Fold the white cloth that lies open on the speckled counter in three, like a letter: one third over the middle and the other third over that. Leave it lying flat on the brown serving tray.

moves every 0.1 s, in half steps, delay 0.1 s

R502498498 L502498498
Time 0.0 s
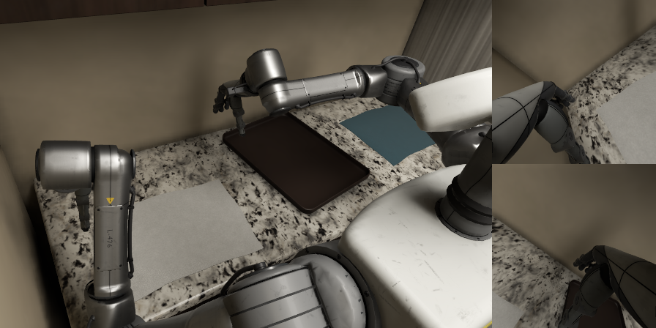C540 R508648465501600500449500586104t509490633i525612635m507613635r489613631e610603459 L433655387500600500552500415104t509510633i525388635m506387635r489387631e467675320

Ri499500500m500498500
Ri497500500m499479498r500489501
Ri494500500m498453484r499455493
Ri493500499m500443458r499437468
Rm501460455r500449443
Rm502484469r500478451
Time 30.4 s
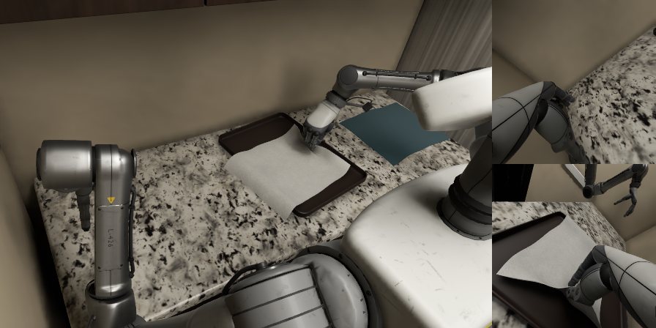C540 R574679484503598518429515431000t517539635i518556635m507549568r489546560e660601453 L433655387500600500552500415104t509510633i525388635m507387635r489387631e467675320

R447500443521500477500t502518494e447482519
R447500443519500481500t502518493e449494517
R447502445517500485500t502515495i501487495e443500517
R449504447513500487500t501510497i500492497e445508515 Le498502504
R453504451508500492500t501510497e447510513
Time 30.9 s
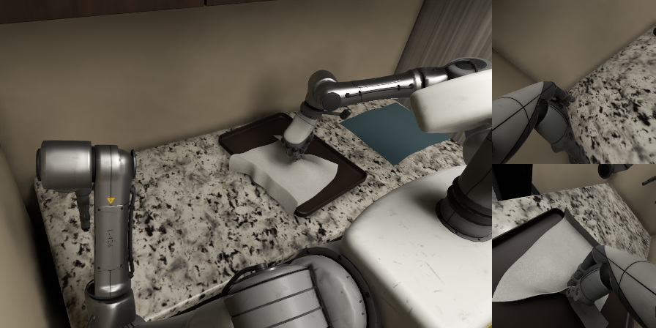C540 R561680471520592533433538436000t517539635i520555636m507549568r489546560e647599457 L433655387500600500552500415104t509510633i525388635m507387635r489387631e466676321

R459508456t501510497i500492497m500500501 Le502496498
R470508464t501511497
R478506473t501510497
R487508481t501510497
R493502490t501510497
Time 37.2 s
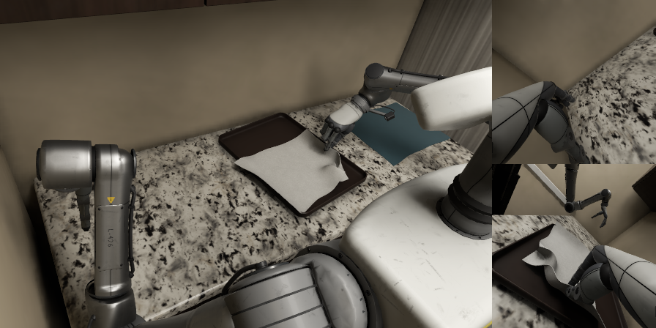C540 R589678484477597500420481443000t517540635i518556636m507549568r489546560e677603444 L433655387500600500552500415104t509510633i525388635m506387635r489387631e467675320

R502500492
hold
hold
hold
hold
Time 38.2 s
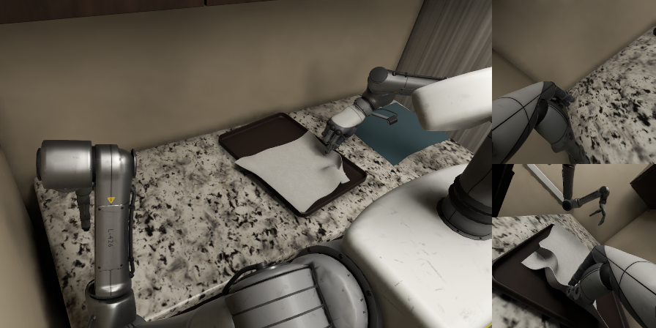C540 R589679483477597500419481445000t517540635i518556636m507549568r489546560e678602444 L433655387500600500552500415104t509510633i525388635m507387635r489387631e467675320

hold
hold
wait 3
R500500502496496506500
R500504508491494513500
R501510512489494515500t501513496i502489496
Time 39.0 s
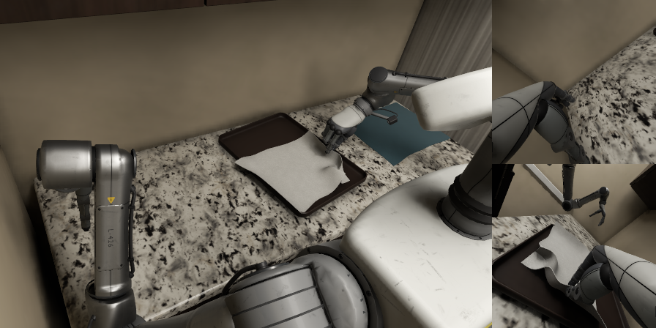C540 R589679483476597499420479444000t517540635i518556636m507549568r489546560e677603444 L433655387500600500552500415104t509510633i525388635m506387635r489387631e467675320

R503512512489494517500t502512497i502490497
R507514512485496521500t502512497
R512518507481498525500t502512496i502489496
R508512502485498519500t501509497i501494498m500499503r500499503
R500502496493500510500t501507498i500498499m500500506r500499506e490532501
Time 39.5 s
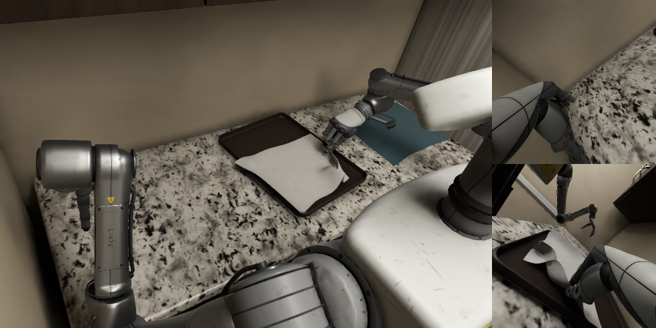C540 R590682486459590486428459445000t517539635i519555636m507549568r489546560e673614445 L433655387500600500552500415104t509510633i525388635m506387635r489387631e467675320

R494494492496500504500t500501499i499505500m500500506r500499506
R494490492496500502500t501503499i499503500m499500507r500499506e496518498
R504476502t500499499i499506499m499499506r500499505e500514496
R515462511500500500500t499495500i499508500r500499504e504506496
R517444511506500494500t499491500i499510500m500500502
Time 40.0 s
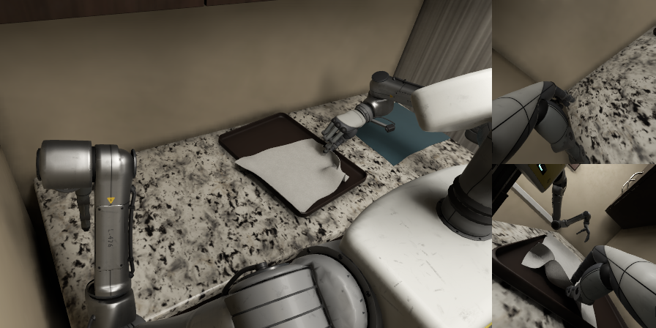C540 R590679487454587481430452447000t517540634i518561635m506547579r489544570e673619444 L433655387500600500552500415104t509510633i525388635m506387635r489387631e467675320

R512440505509500489500t498490500i499511500
R506456500508500492500t499492500i499508500
Rt499495500
R498496498
hold
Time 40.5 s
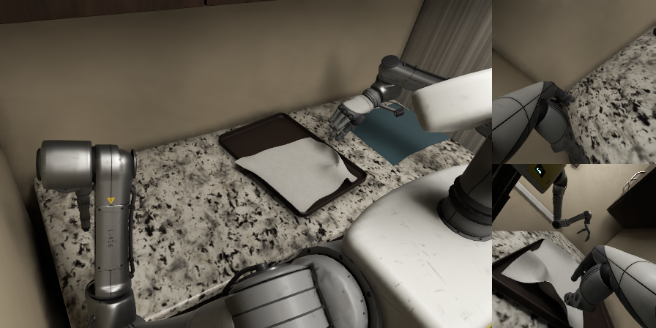C540 R593670488459590485428458445016t515528634i516573635m506548580r489544571e676613444 L433655387500600500552500415104t509510633i525388635m506387635r489387631e467675320

hold
hold
R500494496 L500494496
R500482496e496486502 L500484496e500484502
R500466498e496470502 L500468498e500466500
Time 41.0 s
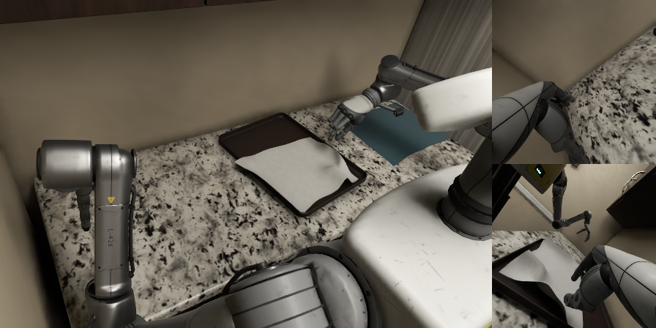C540 R593669488459590485428458445016t515528634i516573635m506548580r489544571e676612444 L433654387500600500552500415104t509510633i525388635m507387635r489387631e467674321

R500452498e496458502 L500452498e498454502
R500444496e496454502 L500444496e494450508
R500448496e496458502 L500448496e496454506
R500454496e496460502 L500456498e498456502
R500458496e494462502 L500460498e500458500
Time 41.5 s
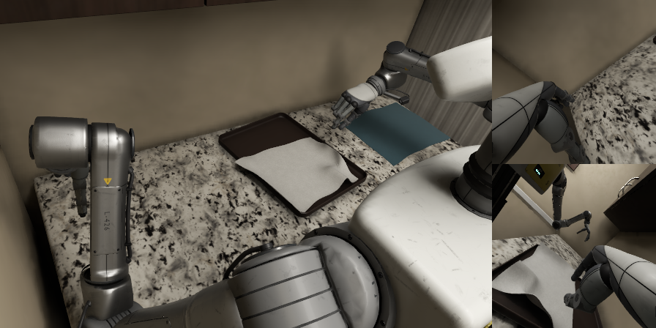C540 R593657488459590485428458445016t515528634i516573635m506548580r489544571e676600444 L433642387500600500552500415104t509510633i525388635m506387635r489387631e466662321

R500456498e494462502 L500458496e500458500
R500458498e494464502 L500460496e502458500
R500466496e492466502 L500468496e506462496
R500482496e492478502 L500482498e506476496
hold
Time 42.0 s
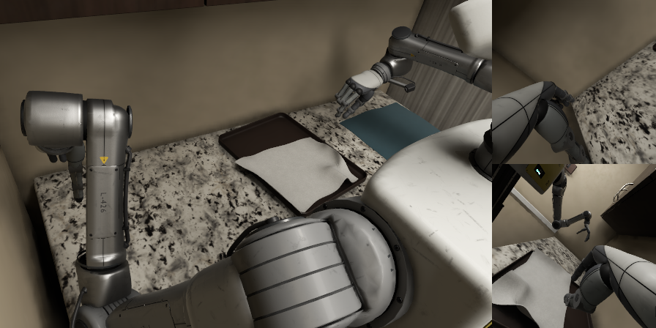C540 R593647488459590485428458445016t515528634i516573635m506548580r489544571e676590444 L433633387500600500552500415104t509510633i525388635m507387635r489387631e467653320

hold
hold
hold
hold
Li499500500m500504500
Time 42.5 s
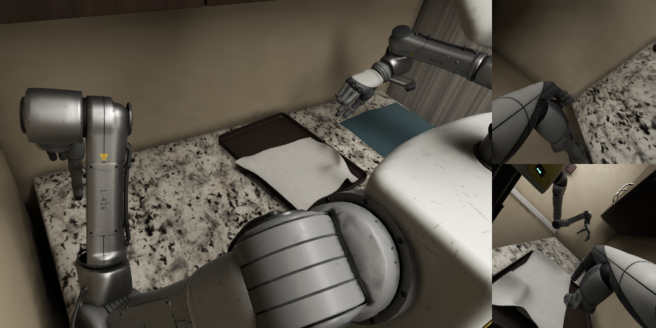C540 R593648488459590485428458445016t515528634i516573635m506548580r489544571e676590444 L433633387500600500552500415104t509510633i525388635m507387635r489387631e467653320

Li497500500m499525496r499517501
Li494500500m499554477r499546491
Li493500500m500555458r500565460
Lm501533455r501547443
Lm501512474r502519454
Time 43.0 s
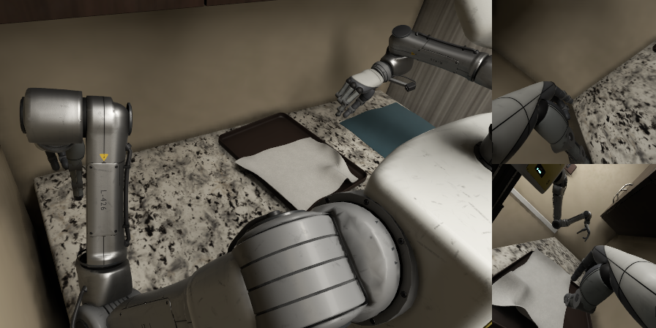C540 R593648488459590485428458445016t515528634i516573635m506548580r489544571e676590444 L433633387500600500552500415077t509510633i518388634m506447602r488449605e467653320

Lm501503491r501502480
Lm500501494r500500494
Lt500498500i499501500r500500498
R485500491504500496500 L522506503500508500500e495500484
R467506482506500492500 L551516511500516500500t501497500e488500463
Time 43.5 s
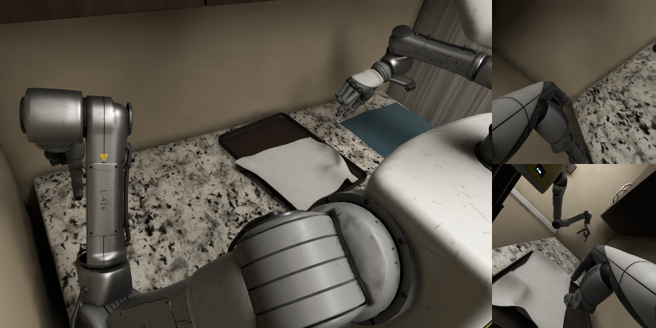C540 R592648488459590485428458445016t515528634i516573635m506548580r489544571e676590444 L434633387500600500552500415070t509509633i516392635m506453581r489457571e467653319

R450510473509500485500 L575524520500524500500t500496501i500501500e481496447
R440512470511500483500 L594530524502532498500t500492502i500503501m500500499e475490445
R436512470513500481500 L604534526502536496500t500498500i500496499e471482448
R434516470513500481500 L606534526502536496500t500497500i500497499e465474456
R504496500500500502500 L498498498500500500500t500499499i500501499
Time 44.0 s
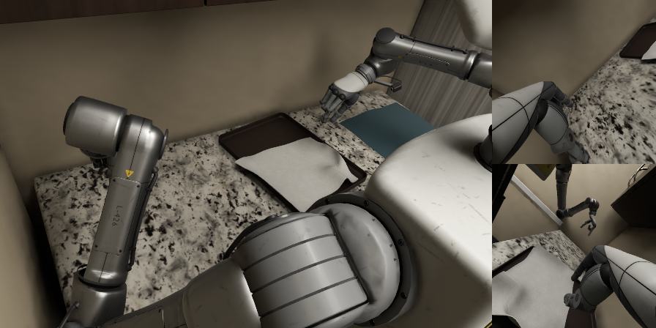C540 R581651483471595492424472442016t515528634i516573635m506548580r489544571e673589446 L453639393499600499533499406062t510502635i516396637m506453580r489457571e462651309

Lt500497500i500507500m500500501
Rm500499500 Lt501497500i500503500
L502502498t501496500i500503500
Lt500493501i500506501m500500499
R500498498 Lt500483501i501517501m500500496r500500497
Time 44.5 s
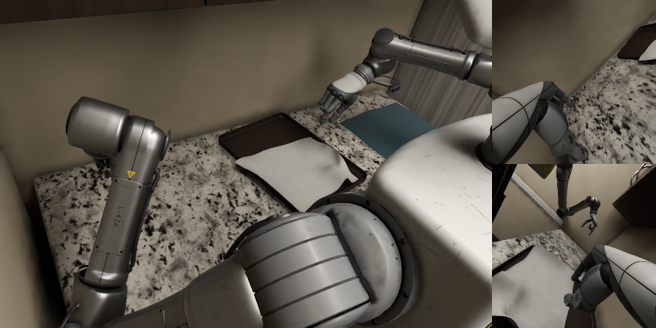C540 R581651483470595492424471442016t515528634i516573635m507547580r489544571e673589446 L452639392499600499533499406055t511498634i516400636m506453581r489457571e462651309

Rt500499500i500501500 L500500500502500498500t500501499i500497499m501500500r500499500
R483498491504500494500 L521508521512502493500t500503499i500495499m500500501r500500501e499502486
R463498482507500488500 L551520549525506488500t500503499i500496499m500500502e519518485
R448496475509500483500i500501500 L566528562533510486500t501497500e550540495
R442492467511500483500t500499500 L572534564537510486500t501496500
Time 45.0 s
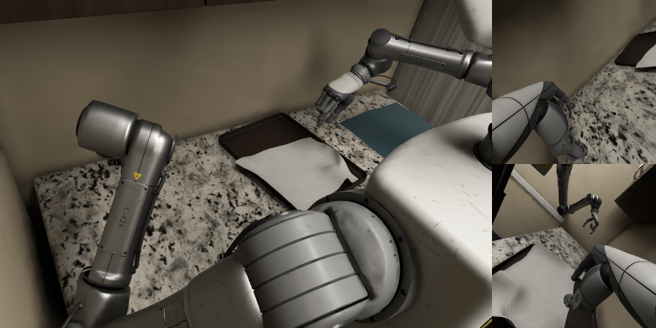C540 R577652482476597494422477441017t515527634i517574635m507547580r489544571e670588448 L460642401505599510530508405049t511493634i516404636m507453580r489457571e467655308

R442496469513498483500i500501500 L576534564535512490500i500503500
R444502475511498483500i500501500 L580532565532514492500
R445510479511500483500t500499500e449494523 L586526557520522499500i500503500
R445518477511500483500i500501500 L591520543508528508500t500492500i500507500m500500499r500500499
R444522473513500485500t500499500 L594516530503534512500t500501500i500499500m500500501r500499500
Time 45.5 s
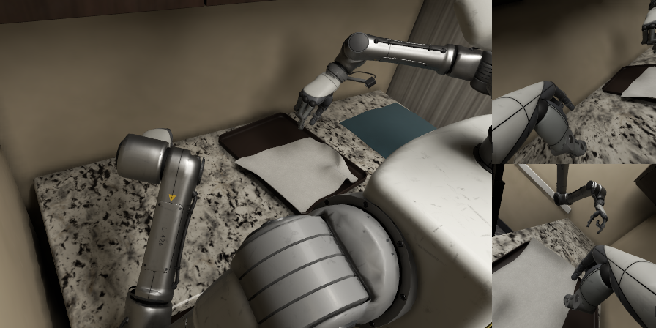C540 R562653476492600504421496439019t515526634i517575635m507547580r489544571e658586453 L480650418514594531517528406043t512490634i517408636m507453580r489457571e481664311

R444524471513498485500t500499500i499501500 L596518524499536512500t499500500i500501500m500500501r500499500
R444522473511498483500 L595522520497536512500t500503500i500498500r500500501
R442520475511500483500 L595522520495536510500
R445520477511500485500i500501500 L595524518493536510500e509494544
R446520475513500485500 L595524514493536510500
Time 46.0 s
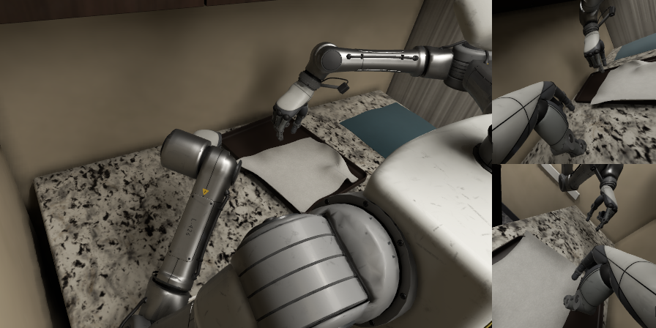C540 R549659471505599512422512439020t514525634i516576635m507547580r489544571e646588457 L502655424512596525487526404042t512489634i517409636m507453581r489456572e482663317

R446522473513498483500 L595524508493536510500
R446524471511498483500e420508507 L592526505490536509500
R444522473511500483500e416508503 L592528499488536509500
R444520475513500485500e414504501 L594530496488536509500
R448520475511498485500e418506497 L592528495488534509500
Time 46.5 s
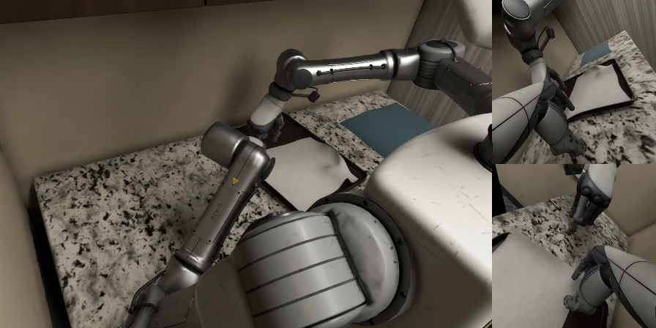C540 R535665465520595522425529441021t514525634i516577635m507547580r489544571e626590459 L527662426508599513455515412042t512489634i517409636m507453581r489456572e484661329

R452518475511498487500 L590528493486534507500
R457516479509500487500 L578524493486530507500
R461516480509500489500 L570522492488526505500e509482546
R463514482507500490500 L566520492490524503500e493472549
R465514484507498490500 L562520492490522503500e489466551
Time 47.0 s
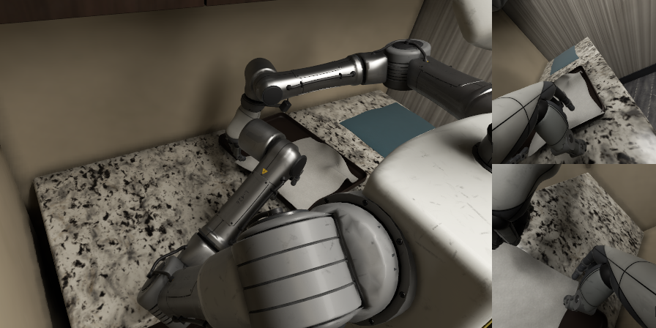C540 R524671461532590530430544443021t514525634i516577635m507547580r489544571e608592457 L548670425503600500431502428042t512489634i517409636m507453581r489456572e488658341

R475508487506498494500 L542514496492516502500e492474537
R490502493 L518506497e495488516
hold
R502498498
hold
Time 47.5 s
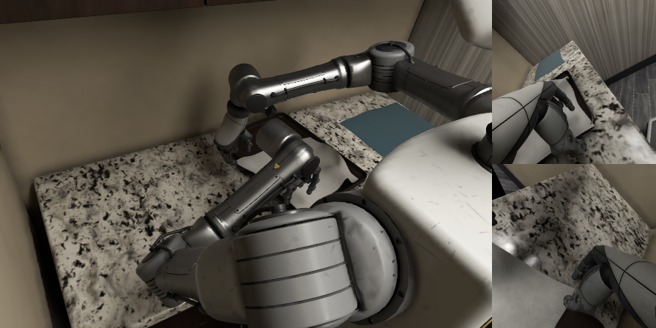C540 R519673459536587534433549444021t514525634i516577635m507547580r489544571e599592455 L557673424501600494423497436042t512489634i517409636m507453581r489456572e487653348

hold
L498498498
hold
L500496496
hold
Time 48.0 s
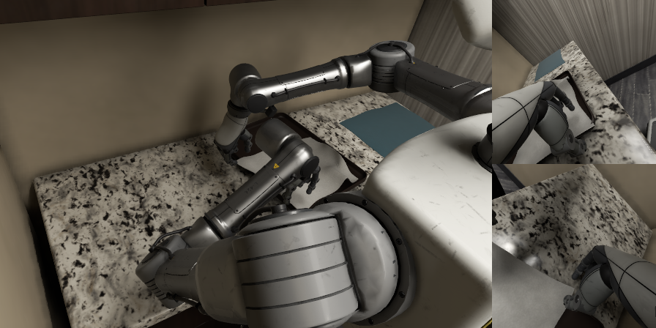C540 R519673459536587534433549444021t514525634i516577635m507547580r489544571e600593455 L557673424501600494423497436042t512489634i517409636m507453581r489456572e487653348

hold
hold
R502502498 L498502498504500492500t500499500i500501500
R502506498t500501500 L496506496509502483500t501496500i500505500
R504512498i500499500 L492510494513502477500t501492500i499508500
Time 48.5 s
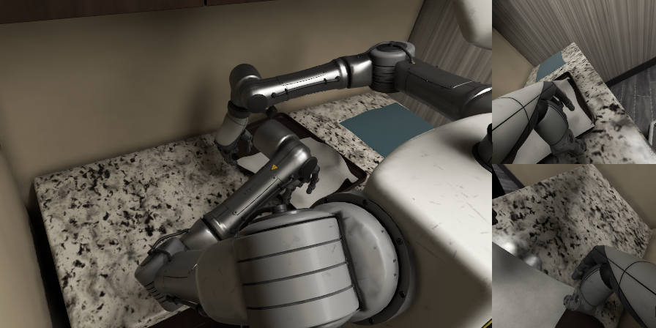C540 R519673459535587534433549444021t514525634i516577635m507547580r489544571e600593455 L557674424506600497423503436040t512488634i517410636m507453581r489456572e486655345

R504512498 L488514493512502473500t502491500i500510500
R504514500 L486516495514502469500t501492500i500510499
R504514500 L486516495514502469500t501493500
R504516500 L488516495514502469500t500501500i500502500m500500499
R504516500 L488516493514502469500t500496499i501509499m500500498r500500498
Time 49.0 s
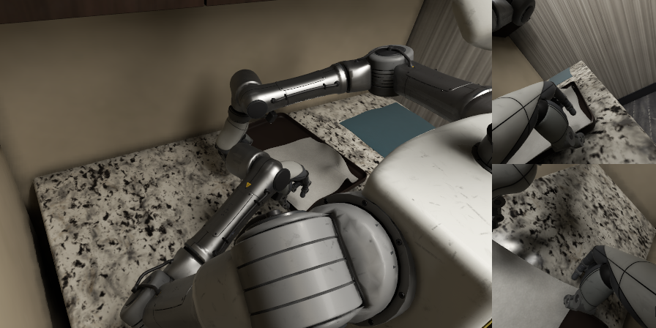C540 R520678459536587534433549444019t514526634i517576635m507547580r489544571e600596455 L555677423532594508426530440023t514477634i516422635m507453580r489456572e482660330

R504516498 L488516495514502469500t500501500i500501500m500500499r500500499
R504514498 L488516495514502471500t501497500i500501500m500500501
R504512498 L490516495512502473500t500496500i500503500m500500501
R504510500 L492512496511500479500t501484497i502516496m500500498r500500498
L496506498505500488500t500499500i499499500m499500500r500500501
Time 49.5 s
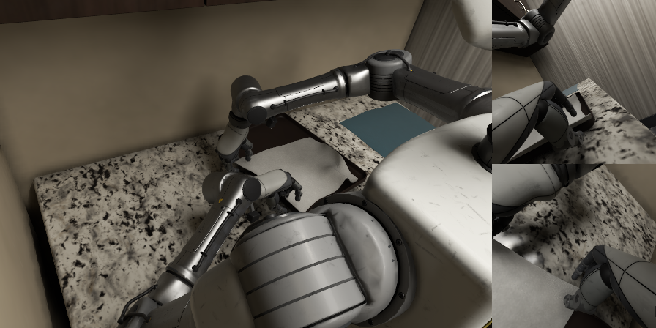C540 R520682459536587534433549444019t514526634i517576635m507547580r489544571e600598454 L552681423554582518436554446012t515471633i518432634m507453579r489456570e481662320

R502500498 Lm500500501r500500501
hold
L502500498500500500500t500502501
hold
L502498498
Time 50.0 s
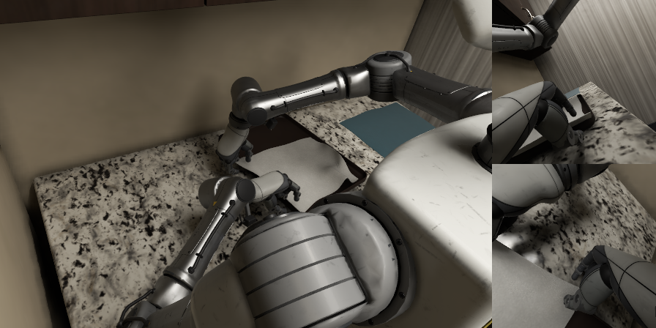C540 R520682459536587534433549444019t514526634i517576635m507547580r489544571e600598454 L552681423556581519437556446018t515473634i516425635m507453580r489456571e481662319

hold
hold
L504498498
R502498500 L506498496
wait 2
R502498498
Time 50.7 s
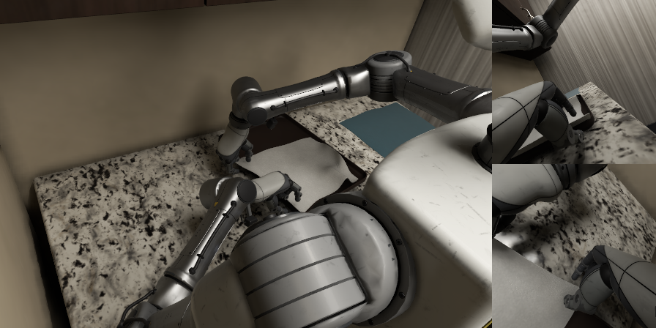C540 R520682460536587534433549444019t514526634i517576635m507547580r489544571e600598454 L553681423556581519437556446018t515473634i516425635m507453580r489456571e481662319

hold
R506500500502500498500 L504500502
R514502505504500496500 L508502508
R519500511504500496500 L513500511t500498500
R517498513t500506499i500495499m500500499r500500499 L515498511t501493499i501504500m500500499r500500499
R513496509t500501500i499499500m500501500r500499500 L510496507t500497500i500501500m499500500r500500501
R506492502498500504500t501503500i500497500 L504496502502500500500t501497500i500503500r500500501
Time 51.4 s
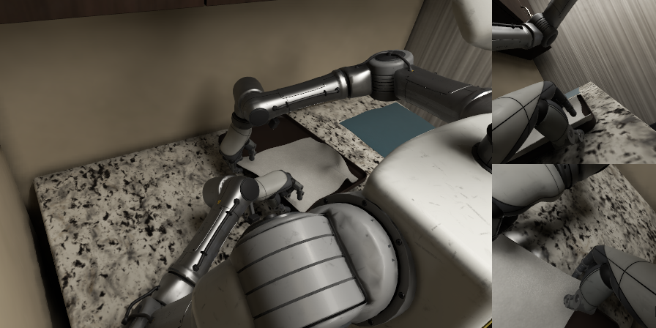C540 R524682462538586535434552445016t515529634i517574635m507547580r489544571e602598455 L555682425556581519437556446013t515469634i517427635m507453580r489456571e483662322

R500488496496500506500t500503501i500495501m500500501 L498496498t501497500i500504500
R494488492i500496500 L496498496t501496500
R494492492t501506500i500494500r500501500 L496500494t501496500i500506500m501500500r500500499
R494496494t501506500i500494500 L496502494t501496500
Rt501505500 L498502496t501496500i500505500
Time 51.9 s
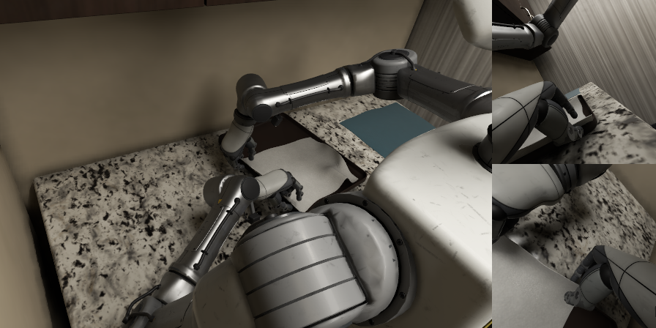C540 R523681462535587534433549445008t516534635i517568636m507547580r489543571e603597455 L555682425556581519437556447006t516465634i517433635m507453580r489456571e482662321

R500498496t501505500i501495500 Li500505500
Rt500505498i501494498m500500499 Lt500496499i500505499
Rt500501500i500498500m500500499 Lt501489496i502511496m500500497r500500497
Rt500502500i500497500m500501500 Lt501494498i501505498m500500496
Rt500502501i500497501m500500501 L500498498t500496499r500500497
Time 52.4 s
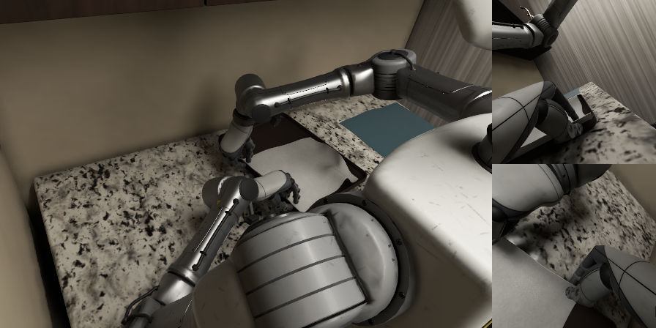C540 R523681461535587534433549445000t517540634i517561635m507547580r489544571e603597455 L554682425556581519437556447000t517459633i518442634m507453578r489456569e482662321

Rt501504500i501495500 Lt500496499m500500497r500499497
Rt501504500i501494499 Lt500496499m500500497
R502492498496500502500t501505500i501494499 L502492498496500504500t500497499m500500497r500499498
R502480500492500508500t501506500i501494499 L502478496489500513500t500497499e495492522
R504478500493500510500t500502499i501493498 L502474498487500515500t500496499i500503499r500500499
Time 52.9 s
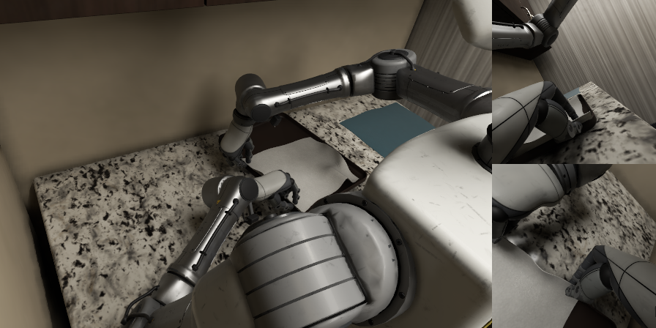C540 R522680461534588532432547444000t517541636i518558636m507547581r489544571e604597455 L554681424554582517436554446000t517458633i518441634m507453574r489455565e481662323

Rt501510497i501490497m500500499r500500499 Lt500495499i500504499m500500498r500500498
R502496498498500502500t502519494i502484494m500500497r500500497 Lt500494498i501505498
Rt503527490i504478490m500500496r500500497 Lt500492498i501507498m500499498r500499498
Rt503526490i504477490r500500497 Lt500491497i501508497m500499498
Rt503525490m500500497r500500497 Lt501490497i502509497r500499498
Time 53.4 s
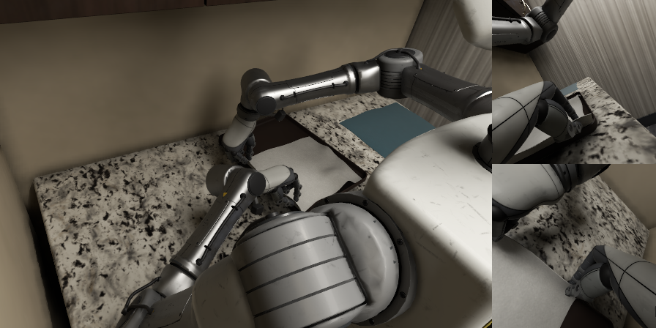C540 R523678461531590530430543442000t517542635i518558636m507547577r489544569e606596456 L554679424550586513433548443000t517458633i518441634m507452571r489455563e481661324

Rt503525490i504476490m500500497r500500497 Lt501488496i502511496m500500498
R500496498498500502500t503525491m500500497r500500497 L500496498498500504500t501487495
R494486498493500510500t503525491m500500497r500501497 L494484498491500513500t501486495i502512495m500500498
R488476501485502519500t503525490m500500497r500501497 L486472501483500521500t501486495i502513495r500500499
R486470503481502523500t503525490m500500497r500501497 L482466503480500527500t501485494
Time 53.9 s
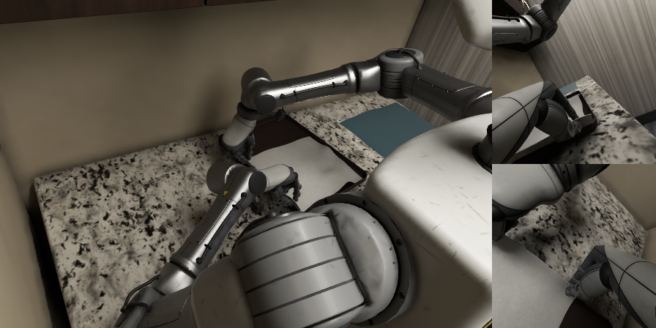C540 R522677461528592528429539442000t517542636i518558636m507547573r489544564e607597456 L553678424546588511431544442000t517458633i518442634m507452569r489454561e480660326

R484470501479500523500t503525490m500500497 L478466505478500529500t501483493i502516493
R476476495481500523500t503525490m500501497r500501498e506506500 L472470500476500529500t502482493
R467480490483500521500t503525490e496512496 L467476492476500529500t502482493r500499500
R461480486483500521500t503525490m500501498r500501499e490518495 L463480486476500529500t502482493
R459480482483500521500t503525490 L461482484476500529500t502482493
